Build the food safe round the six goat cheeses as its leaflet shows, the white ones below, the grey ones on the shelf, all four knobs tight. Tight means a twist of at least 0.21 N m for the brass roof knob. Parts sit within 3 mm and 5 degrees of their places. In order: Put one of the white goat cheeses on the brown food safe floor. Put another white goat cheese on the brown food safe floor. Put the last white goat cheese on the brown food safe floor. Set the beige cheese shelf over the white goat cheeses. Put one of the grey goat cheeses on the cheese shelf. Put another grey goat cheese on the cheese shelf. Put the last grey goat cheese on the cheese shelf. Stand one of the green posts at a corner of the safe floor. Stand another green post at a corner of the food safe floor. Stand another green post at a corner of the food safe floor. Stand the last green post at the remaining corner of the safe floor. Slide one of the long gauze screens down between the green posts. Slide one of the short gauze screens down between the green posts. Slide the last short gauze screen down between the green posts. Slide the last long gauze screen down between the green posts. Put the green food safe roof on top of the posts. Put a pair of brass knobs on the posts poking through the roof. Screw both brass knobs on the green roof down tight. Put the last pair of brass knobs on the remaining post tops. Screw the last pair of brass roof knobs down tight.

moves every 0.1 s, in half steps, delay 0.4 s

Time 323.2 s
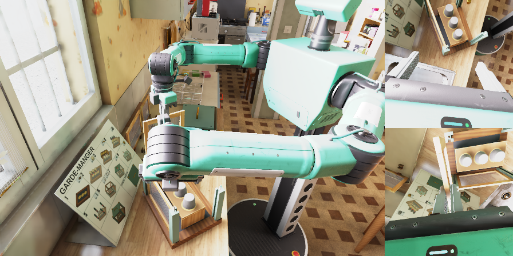C534 R479620437501600501552501415007e493583527 L491610358499586552600500502110e584576347

hold
hold
R503498503
R502498506
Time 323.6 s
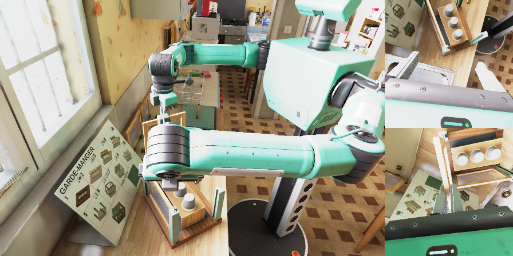C534 R480620436501600501551500414007e493583527 L491610359499586552600500502110e584576347

hold
hold
hold
hold
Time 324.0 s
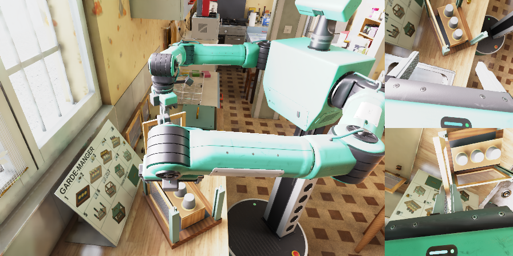C534 R480620436501600501551500414007e493583527 L491610358499586552600500502110e584576347

R503504503498500501500
R503510503
R501518504
R501524504497500500500
R503530503
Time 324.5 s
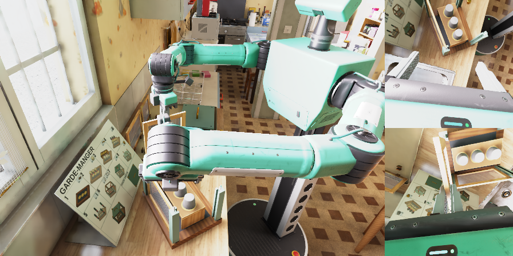C534 R480620436501600501551500414007e493583527 L491610358499586552600500502110e584576347

R503530503
R503526503
R503520503
R503512503
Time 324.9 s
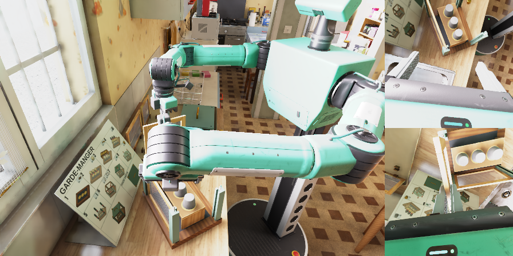C534 R480624437501600500551499414007e493585528 L491610358499586552600500502110e584576347

R503506503
R503502503
hold
hold
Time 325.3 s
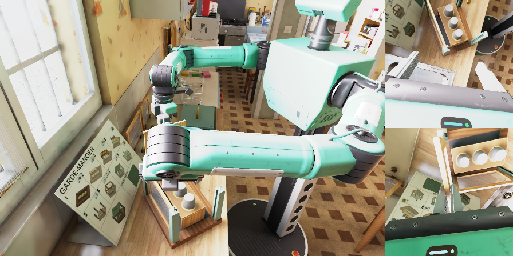C534 R480630437501600500551499414007e493588529 L491610359499586552600500502110e584576347

hold
R501508502
R503520503
R503538503
R503552503
